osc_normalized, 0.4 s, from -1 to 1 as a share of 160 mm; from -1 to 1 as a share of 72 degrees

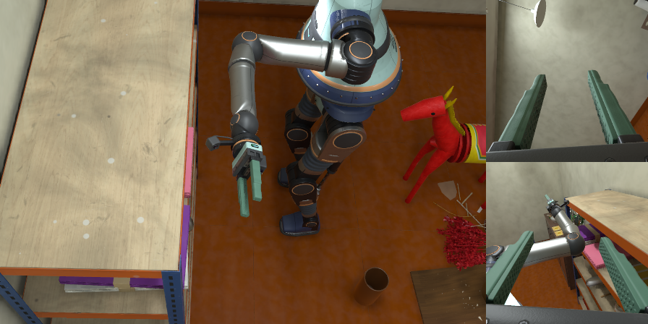R 251 -102 458, 28 96 -7, 93 -29 -22, 80. L 348 708 339, -4 99 16, 36 16 -92, 50. Camera 440 1256 1390, -6 -52 -85, -100 0 7

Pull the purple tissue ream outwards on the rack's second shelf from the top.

[0.000, 0.000, 0.000, 0.000, 0.000, 0.000, -1.00, 0.150, 0.210, -0.037, 0.194, 0.448, 0.067, -0.25]
